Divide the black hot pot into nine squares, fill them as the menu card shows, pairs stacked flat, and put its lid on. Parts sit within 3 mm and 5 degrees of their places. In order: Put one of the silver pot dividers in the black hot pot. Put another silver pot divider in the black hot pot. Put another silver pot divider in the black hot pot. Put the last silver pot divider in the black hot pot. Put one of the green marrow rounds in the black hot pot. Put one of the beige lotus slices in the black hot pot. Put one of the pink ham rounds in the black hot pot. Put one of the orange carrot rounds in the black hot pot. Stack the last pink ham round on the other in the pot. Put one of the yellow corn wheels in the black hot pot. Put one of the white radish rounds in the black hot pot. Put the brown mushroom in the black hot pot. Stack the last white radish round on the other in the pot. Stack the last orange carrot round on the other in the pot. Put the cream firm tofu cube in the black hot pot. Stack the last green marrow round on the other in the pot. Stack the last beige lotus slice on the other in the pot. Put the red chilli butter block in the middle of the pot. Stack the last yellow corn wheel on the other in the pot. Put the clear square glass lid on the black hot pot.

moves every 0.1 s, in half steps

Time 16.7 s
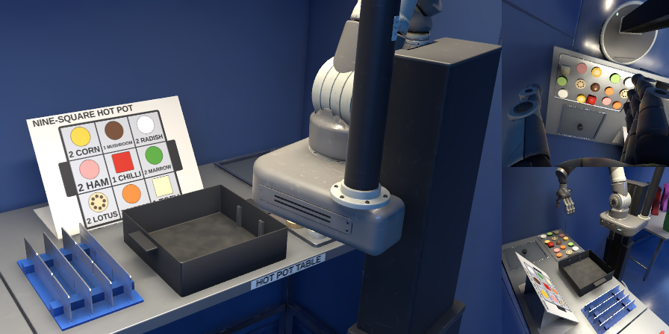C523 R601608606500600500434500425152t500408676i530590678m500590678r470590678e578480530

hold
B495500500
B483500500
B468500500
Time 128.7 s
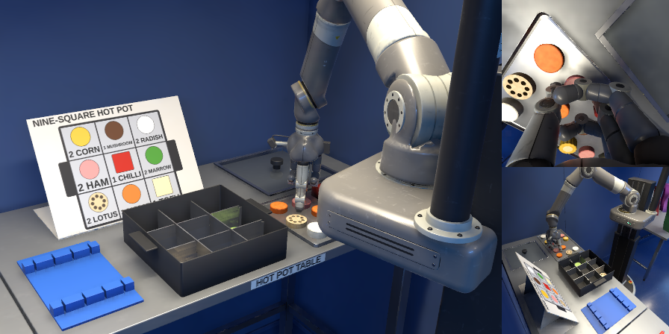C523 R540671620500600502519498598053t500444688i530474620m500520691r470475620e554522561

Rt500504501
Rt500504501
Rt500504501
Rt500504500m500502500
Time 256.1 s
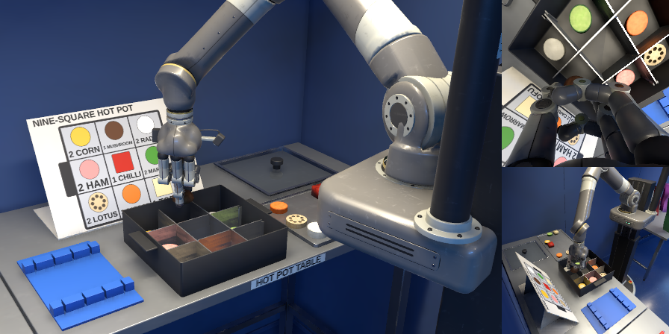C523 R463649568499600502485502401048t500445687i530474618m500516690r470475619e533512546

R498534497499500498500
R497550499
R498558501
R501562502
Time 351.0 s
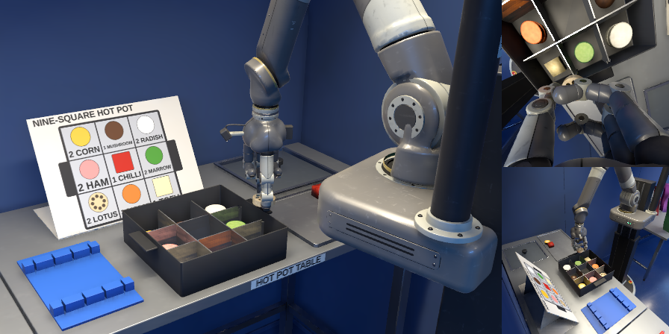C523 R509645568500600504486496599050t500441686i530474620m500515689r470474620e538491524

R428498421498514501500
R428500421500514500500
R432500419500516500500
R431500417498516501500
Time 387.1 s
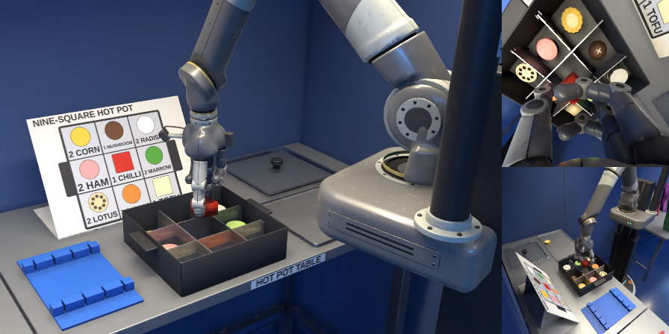C523 R478645561502600506515493599059t500434684i530474625m500517690r470474620e517497513

hold
hold
hold
hold
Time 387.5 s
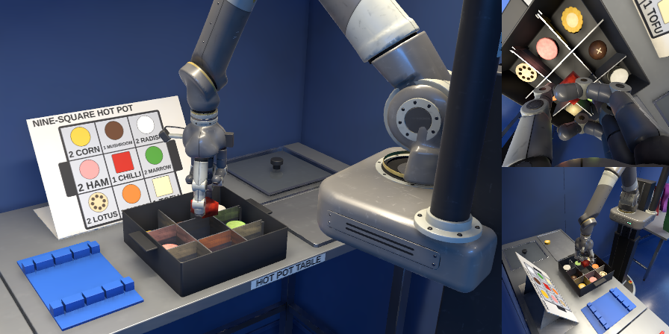C523 R478645561502600506514493599059t500434684i530474625m500517690r470474620e518497513

R501514497498500501500
R500532496
R499548498
R499556498
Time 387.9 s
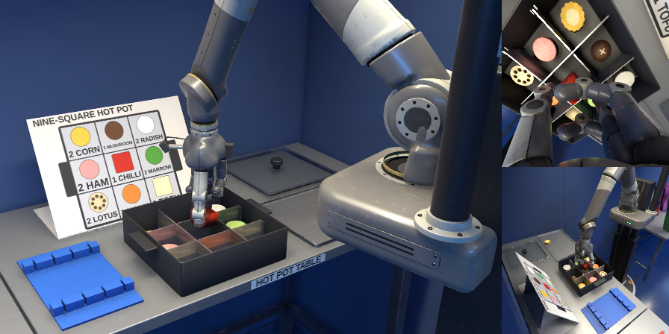C523 R478653560501600506514494599059t500434684i530474625m500517690r470474620e515501515

R500560500
R501558502
R500546500
R499532498
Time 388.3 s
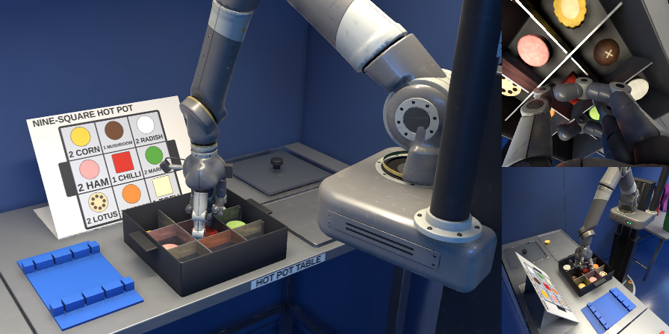C523 R478665560502600505514494599059t500434684i530474625m500517690r470474620e510509520

R499522498
R500518500i500500499r500500499
Rm500496499
hold
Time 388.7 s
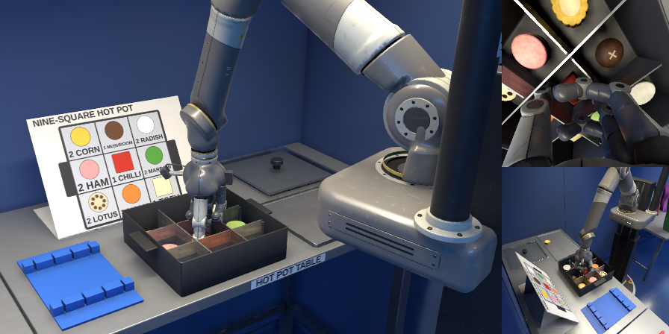C523 R478668560501600506514494599059t500434684i530474624m500516690r470475620e508511521

Rt500503500i500500499
hold
hold
R500502500
hold
R500504500
hold
R500504500
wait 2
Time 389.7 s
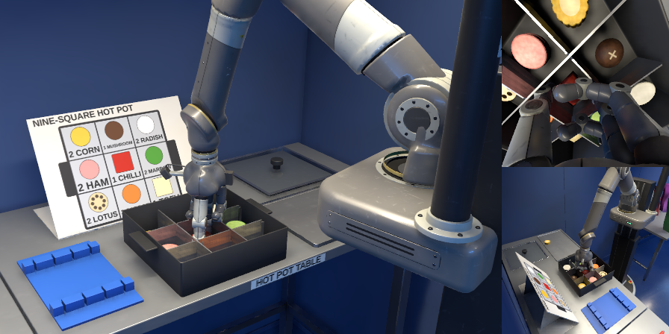C523 R478668560501600506514494599058t500434684i530474623m500516690r470475620e508512521

R500500500499502503500
R500498500500500504500
R500496500501500506500
R500496500501500506500
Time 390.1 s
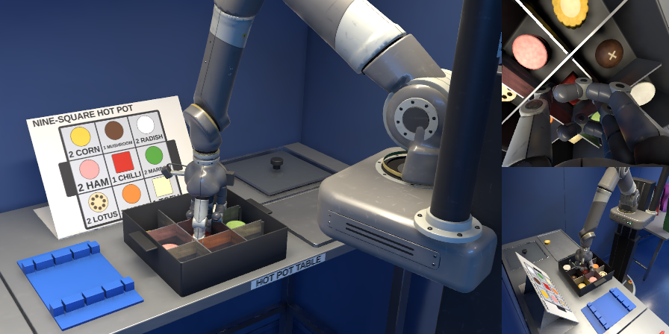C523 R478668560498600506515494599058t500435684i530474623m500516690r470475620e510511522

hold
hold
hold
Rt500495499i500500499m500501500
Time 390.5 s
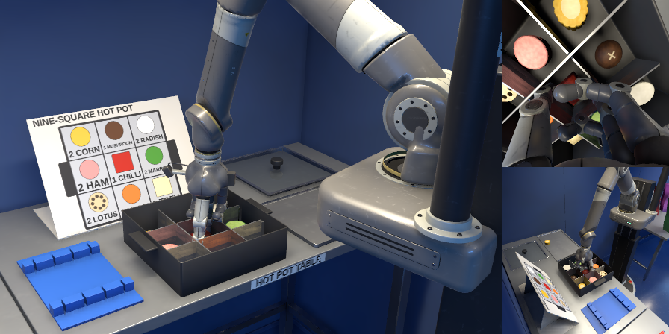C523 R478668560497600507514494599058t500435684i530474623m500516690r470475620e510510523

Rm500499500
Rm500501500
Rt500495499i500500499m500501500
hold
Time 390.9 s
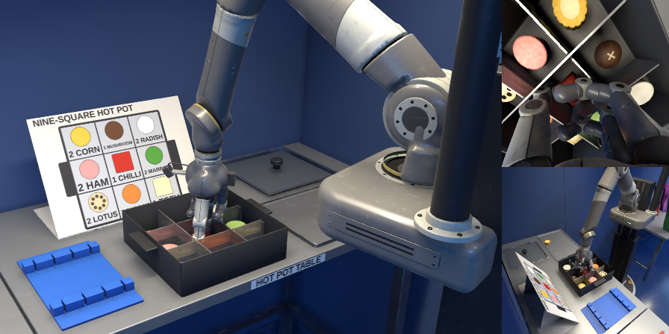C523 R478668560497600507515493599059t500432684i530474622m500515690r470475620e510510523

hold
Rt500495499i500500499m500501500
hold
hold
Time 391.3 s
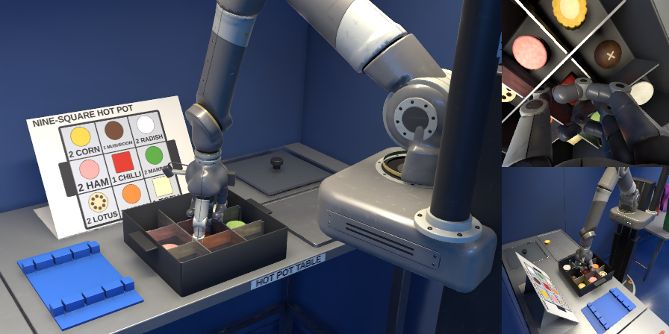C523 R478668560497600507515493599059t500431684i530474622m500514689r470475620e510510523

Rt500498499
R500498500
Rm500501500
R501496502
hold
R501494502
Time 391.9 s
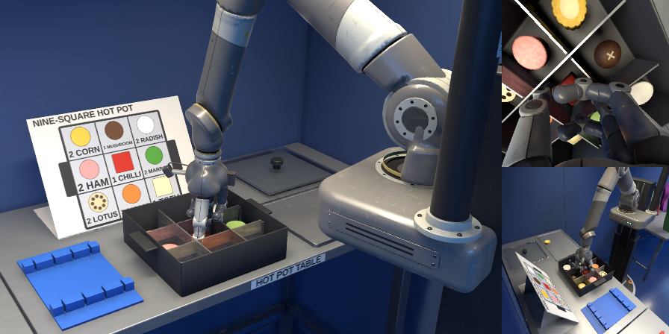C523 R478667560497600507515493599058t500432683i530474621m500513689r470475620e510510523

hold
hold
hold
R500496500500500500500
R498496501503500501500
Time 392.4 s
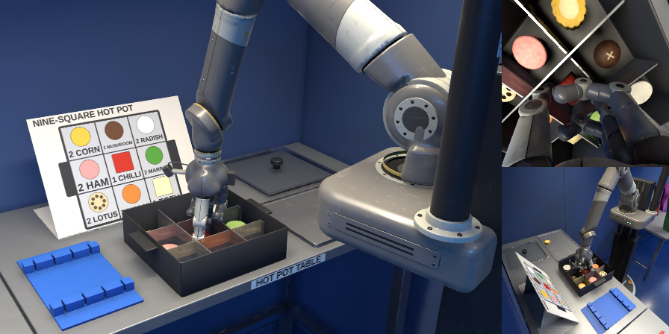C523 R478667561497600508515493599058t500431683i530474621m500513689r470475620e510510522

R498496501503500501500
R500494500504500500500
hold
R500494500504500500500
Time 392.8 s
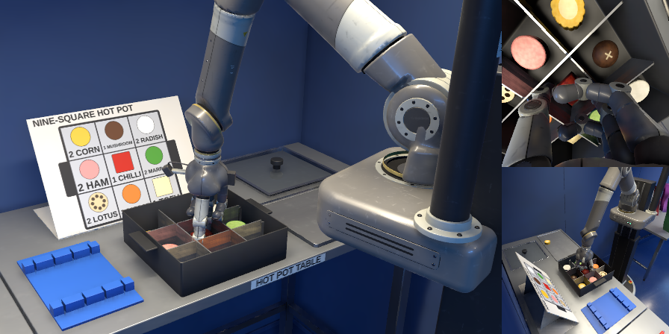C523 R478667561497599511515490598059t500430683i530474621m500513689r470475620e509509520

R500494500506500499500
R500494500506500499500
R500494500503500498500t500498499m500501500
R500496500503500498500
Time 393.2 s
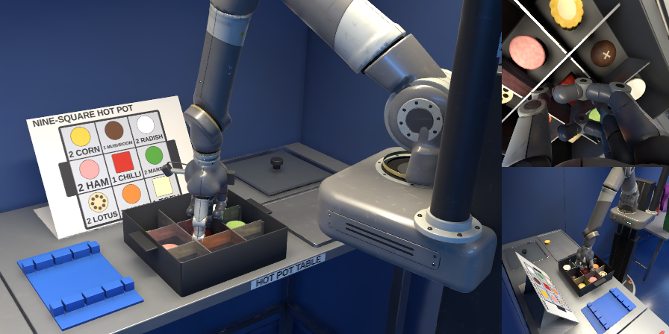C523 R478666561498599515515485598060t500430683i530474621m500513689r470475620e507509516

R500496500506500499500
R500496500t500498499
R500496500503500501500
R500498500
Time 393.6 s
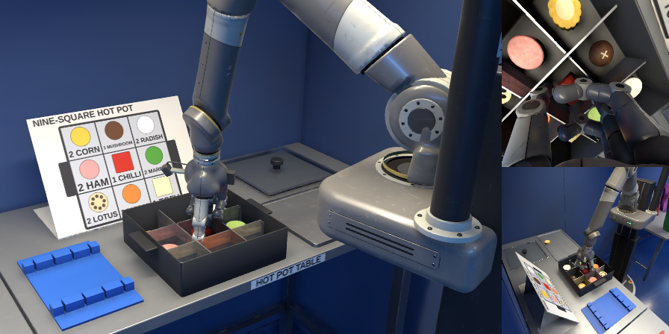C523 R478665561498598518515482597060t500429682i530474621m500513689r470475620e506509513

hold
hold
R499502498
R499506498499500503500
R499508498
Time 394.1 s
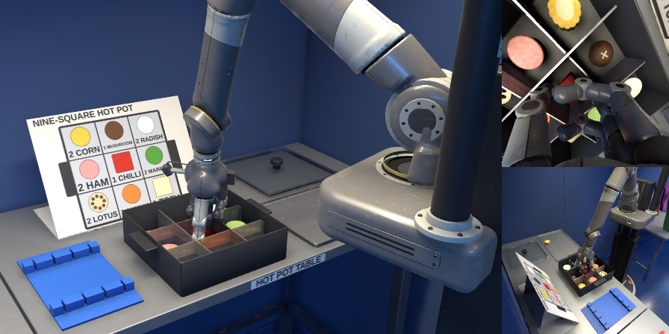C523 R478665561497598518515482597060t500429682i530474621m500513689r470475620e506508513

R499510498499500503500
R499512498498500501500
R499512498498500501500
R500514500498500501500
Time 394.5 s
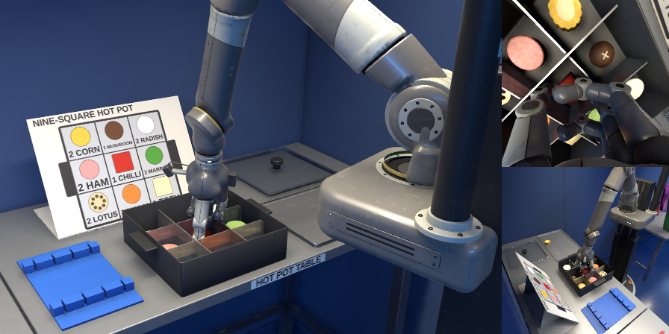C523 R478666561495598518515483597059t500429682i530474621m500512689r470475620e507509515

R500512500
Rm500502500
hold
hold
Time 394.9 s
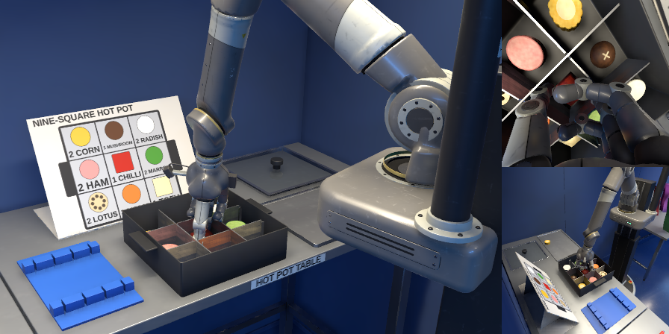C523 R478667561495598517515484598058t500429682i530474621m500511688r470475620e507509516

R499502498499500498500
R501498497
R499496498497500499500
R500494500496500497500
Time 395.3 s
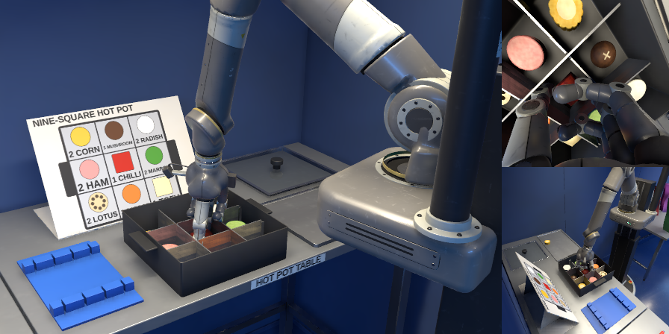C523 R478667561496599517515484598058t500430682i530474621m500511688r470475620e507509516

R500492500
R500492500497500499500
R501492502
R501492502
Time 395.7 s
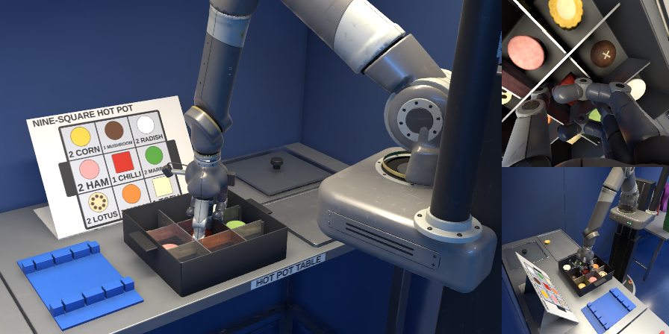C523 R478666561497599515515485598058t500430682i530474621m500511688r470475620e507509516

R501490502
hold
R501492502
R500494500t500498499
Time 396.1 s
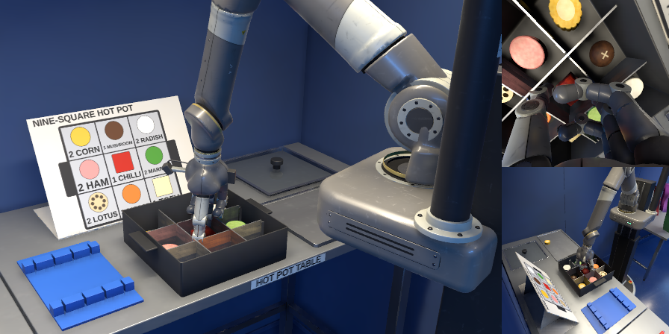C523 R478665561497599515515485598060t500429682i530474621m500512688r470475620e508508516

R500494500t500498499m500501500
R500496500t500498499
hold
Rt500498499
hold
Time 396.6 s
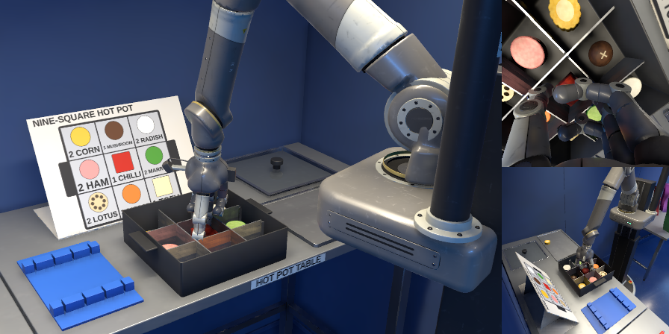C523 R478664562497599515515486598060t500428681i530474621m500512688r470475620e508507516

hold
R499502498497500499500t500495498i500500499
R499506498
R499508498498500501500
R497510495498500501500i500500499
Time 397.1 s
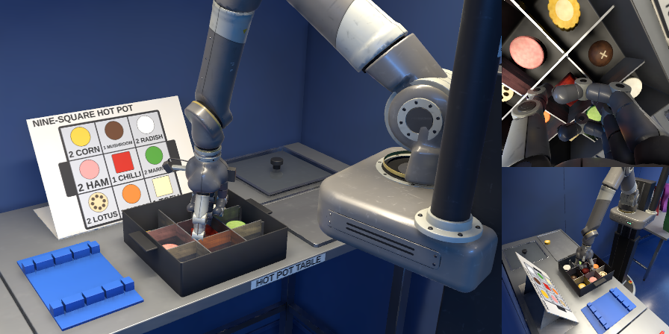C523 R478664562497599514515486598060t500427681i530474621m500511688r470475620e508508517

R499512494t500495498m500501500
R499514494497500499500
R499518494497500499500i500500499
R499520494
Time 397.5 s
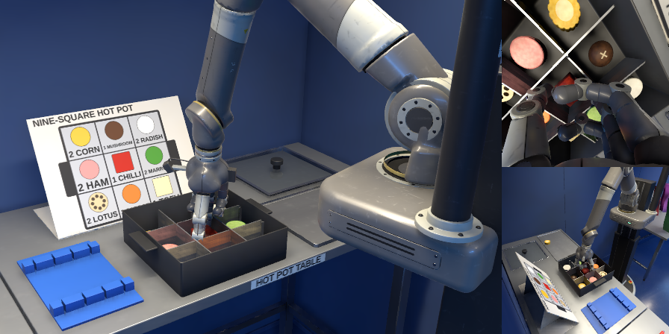C523 R478664562496599514515487598059t500427680i530474620m500510688r470475620e509508518

R499520494497500499500t500496499
Rm500502501
hold
hold
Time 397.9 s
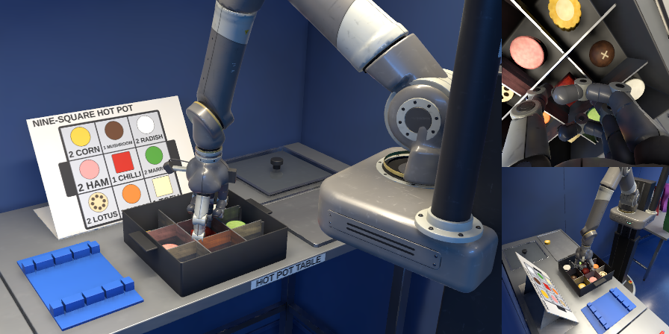C523 R478665562496599512515489598057t500427681i530474620m500508688r470475620e509509519

Rt500501501m500500499
Rt500495499
Rm500501500
hold
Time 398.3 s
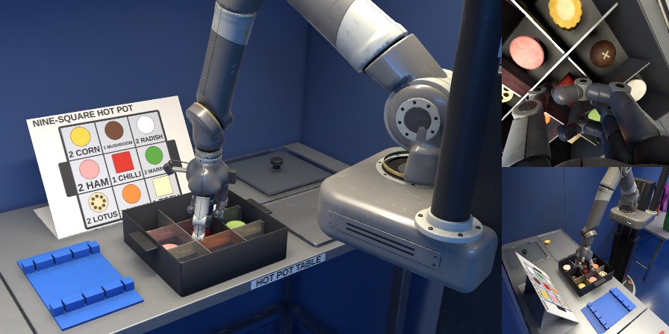C523 R478666562496599512515489598057t500427681i530474620m500507687r470475620e509509520

Rm500501501
hold
hold
hold
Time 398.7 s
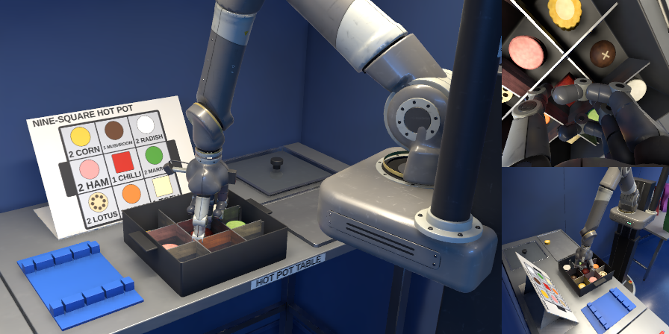C523 R478666562496599511515489598058t500427681i530474620m500508688r470475620e509509520

Rt500495498
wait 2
R499506494
R500506496504500500500
R500504496506500499500
R501504497506500499500
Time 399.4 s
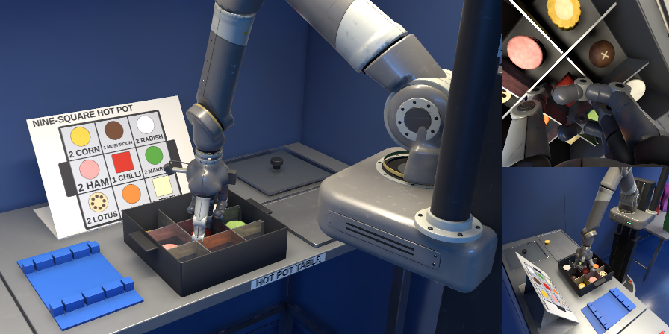C523 R478666562496599513515488598058t500426680i530474620m500507688r470475620e509509519

R499504498506500499500
R499502498506500499500
R499500498506500499500
R499500498506500499500
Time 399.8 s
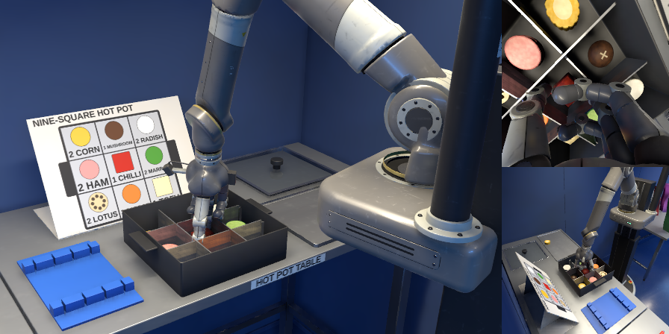C523 R478666562497599515515485598058t500425680i530474620m500506687r470475620e507509517

R499500498507500501500
R501500497507500501500
R500500496506500499500
R500500496506500499500
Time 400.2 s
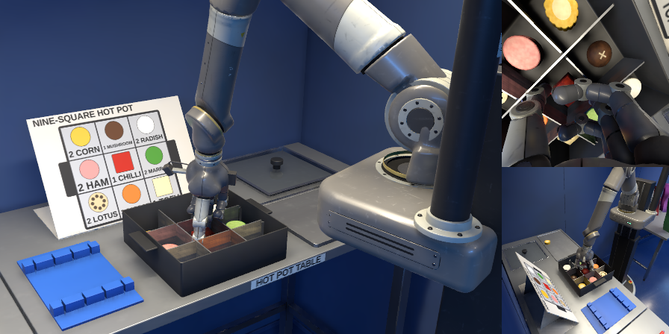C523 R478666562496598518515483597058t500424680i530474620m500506687r470475620e506509514

hold
hold
hold
Rt500498500
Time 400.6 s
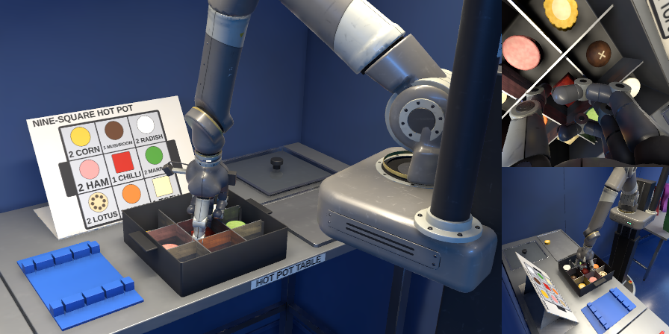C523 R478665562496598519515481597059t500424680i530474620m500506688r470475620e506509513

Rt500495498m500504501
hold
hold
Rt500494498
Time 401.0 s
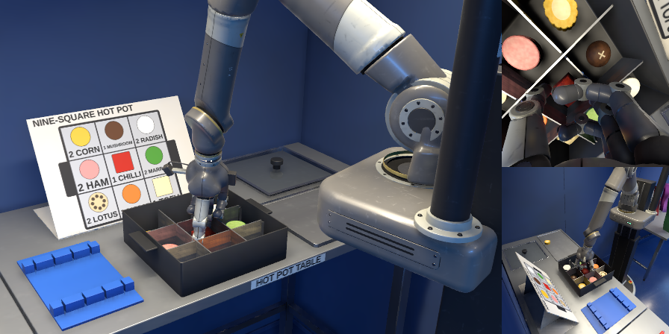C523 R478665562496598520515481597059t500424680i530474620m500506688r470475620e506509513

hold
hold
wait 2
R500498496t500497499m500502501
R500492496
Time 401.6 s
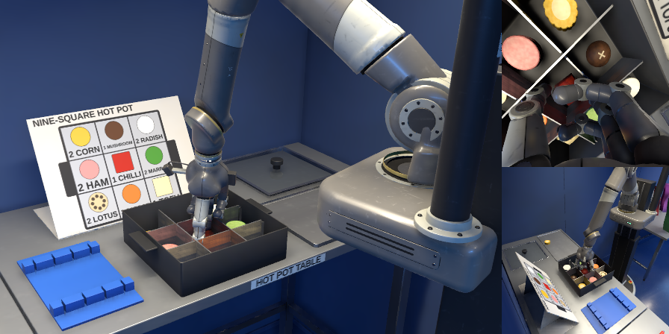C523 R478665562497598520515481597058t500425680i530474620m500506688r470475620e505509513

R500486496m500502501
R501482497m500502501
R501482497m500502501
R501482497
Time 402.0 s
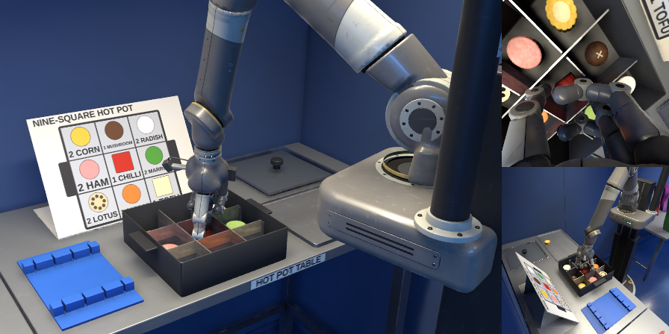C523 R478662562497598520515480597062t500424680i530474620m500509689r470475620e507506511

R501470497
R500456500t500497499
R500448500497500499500t500497499m500501500
R500446500492500498500t500497499e538466502
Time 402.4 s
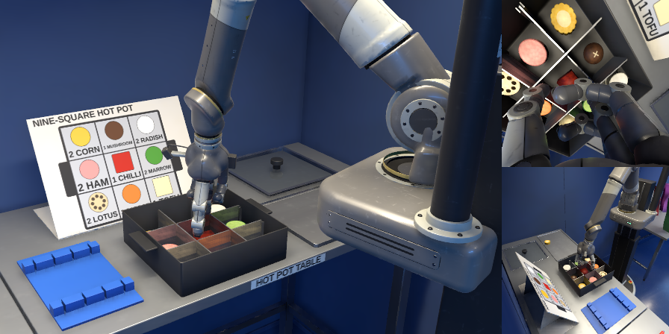C523 R478653562497598520515481597064t500421679i530474620m500508689r470475620e511500508

R500440504482500496500t500497499m500501500e550468524
R499434507474500494500t500497499m500501500e553474537
R498444505475500496500t500497499m500501500e541484532
R499462503480500497500t500497499m500501500
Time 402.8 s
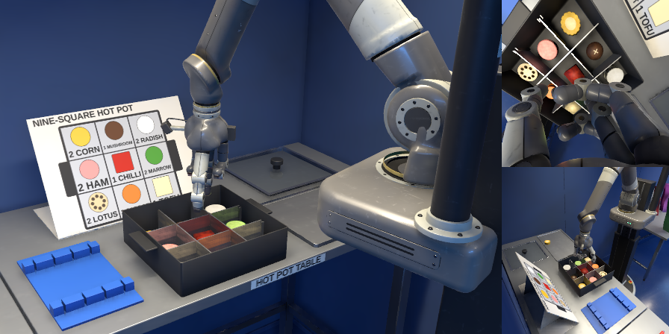C523 R478640562499600505515495599061t500418678i530474620m500503687r470475620e521494513

R498482501t500497499m500501500
Rt500497499m500501500
Rt500497499m500501500
Rt500497499m500501500
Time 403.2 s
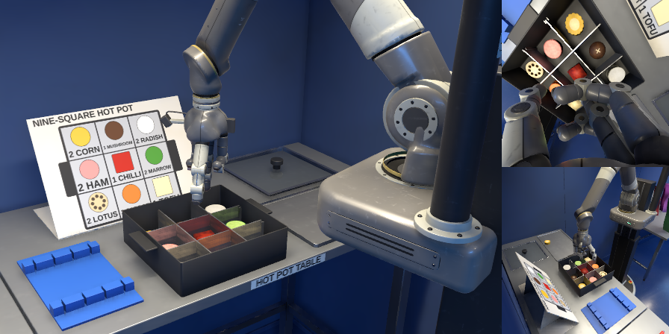C523 R478638562500600500515500599058t500415677i530474620m500497686r470475620e523494515

Rt500477489m500506502
Rm500506502
Rt500480490m500506502
Rt500487493m500505502
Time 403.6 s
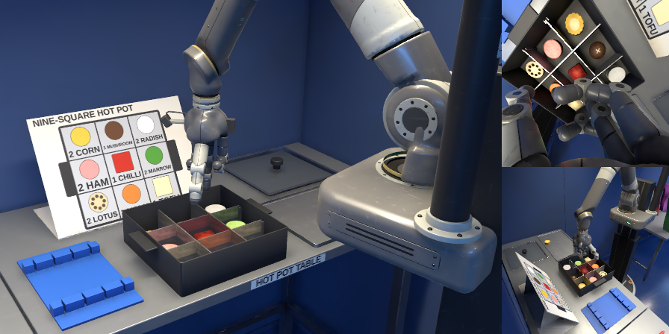C523 R478638562500600500515500599079t500398669i530474620m500500687r470475620e523494515

Rm500505501
Rm500505501
Rm500506501
Rm500507502
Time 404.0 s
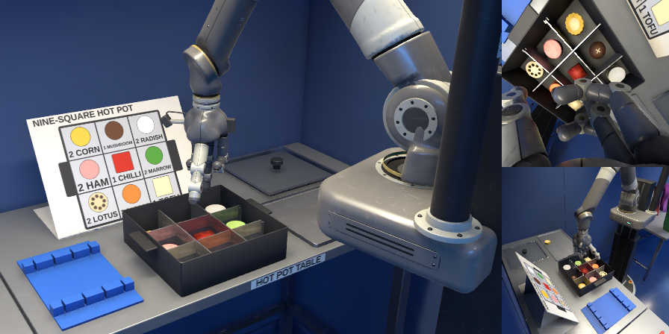C523 R478638562500600500515500599089t500388663i530474620m500500687r470475620e523494515

Rt500502502i500506518m500520505r500506518
Rt500509506i500529547m500547504r500529547
Rt500516510i500579561m500567498r500578561
Rt500517510i500599543m500572488r500599543
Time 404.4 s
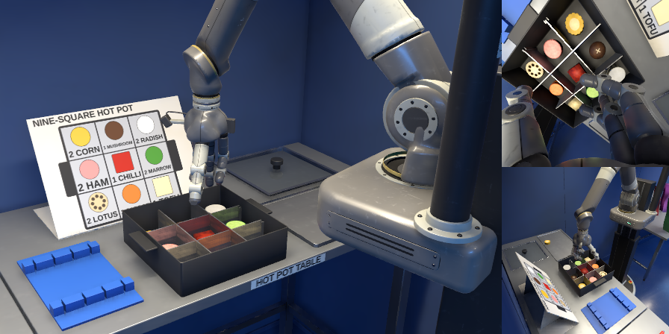C523 R478638562500600500515500599127t500397670i530519677m500547691r470519677e523494515

Rt500513508i500581516m500555487r500581516
Ri500551496m500527491r500551496
Ri500524494m500513494r500524494
Rt500502501m500505497
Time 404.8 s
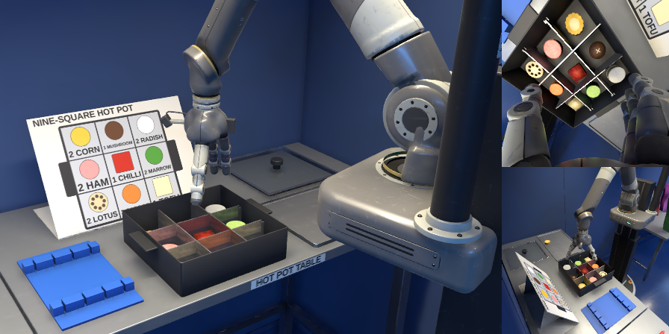C523 R478638562500600500515500599152t500407676i530588679m500588680r470588679e523494515

Ri500504498m500503498r500504498
Rt500519508i500490504m500490504r500491504
Rt500561513i500472510m500464511r500473510
Rt500601503i500445512m500447512r500445512
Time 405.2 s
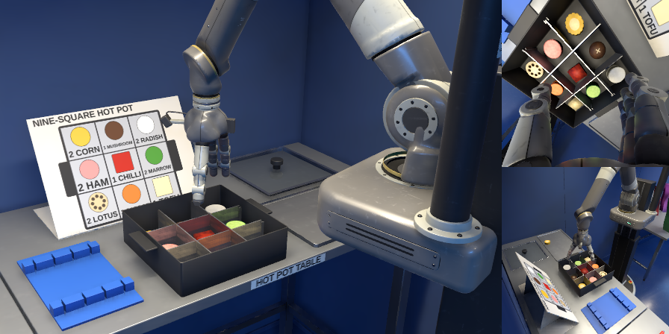C523 R478638562500600500515500599111t500437687i530574685m500571686r470575685e523494515

Rt500623475i500435507m500437506r500435507
Ri500452502m500456501r500452502
hold
Rt500529481i500489499m500484499r500490499
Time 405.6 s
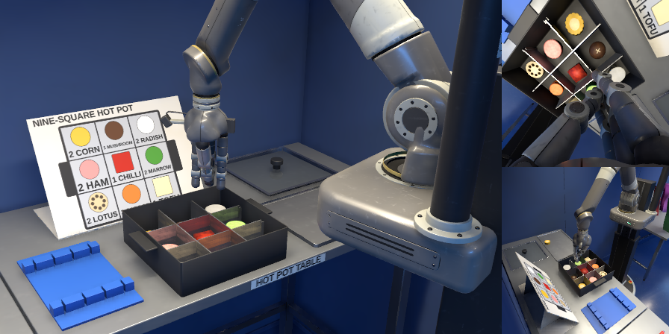C523 R478638562500600500515500599000t500523674i530519690m500539691r470519690e523494515

Rt500523484i500492499r500491499
Rt500519488i500506500m500473498r500506500
Ri500506500r500506500
Ri500506500r500506500
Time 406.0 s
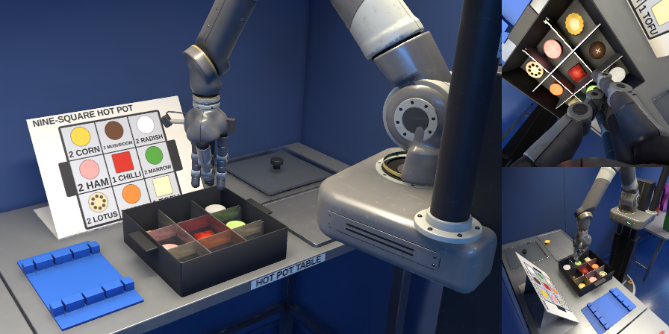C523 R478638562500600500515500599000t500524674i530520690m500541692r470521690e523494515

Ri500494498r500494498
Ri500491498m500472497r500490498
Ri500491498r500491498
Ri500493498r500493498
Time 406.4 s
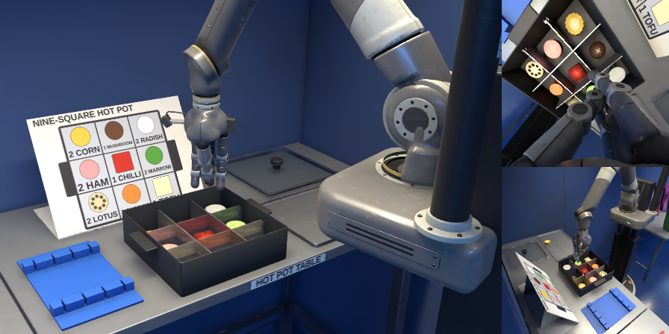C523 R478638562500600500515500599000t500524674i530512688m500540692r470512688e523494515

hold
Rr500497498
Ri500497498r500497498
Rr500497498
Ri500497498r500495498
Ri500496498r500495498
R499498498500502500500i500496498r500495498
R502490495500506500500i500496498r500497498
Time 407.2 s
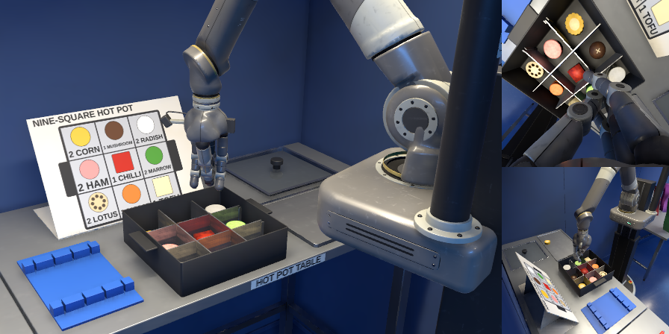C523 R478638562500600500515500599000t500524674i530504683m500540692r470503683e523494514

R505480488500514500500i500496498r500497498
R508466482500524500500i500497498r500498498
R509452475500530500500i500497498r500497498
R511446471499534498500i500497498r500497498
